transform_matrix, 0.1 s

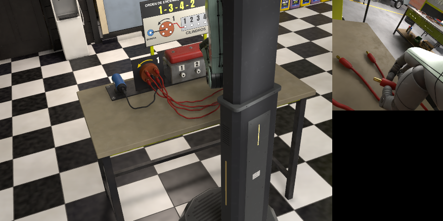R 228 -251 66, 4 -15 -99, -94 -35 2, 3, tips 22 40 128, 25 70 130, 8 54 76, -14 51 68. Base. Camera -1036 964 1074, 71 -43 -55, -57 -82 -9
matrix: 0.345 -0.938 0.037 0.228 -0.926 -0.347 -0.148 -0.251 0.152 0.017 -0.988 0.066; gripper: 0.003; thumb: 0.022 0.040 0.128; index: 0.025 0.070 0.130; middle: 0.008 0.054 0.076; ring: -0.014 0.051 0.068
base: 0.000 0.000 0.000

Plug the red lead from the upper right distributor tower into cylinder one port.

matrix: 0.483 -0.873 0.070 0.262 -0.867 -0.488 -0.105 -0.224 0.125 -0.010 -0.992 0.067; gripper: 0.000; thumb: 0.023 0.048 0.125; index: 0.026 0.062 0.126; middle: 0.008 0.053 0.077
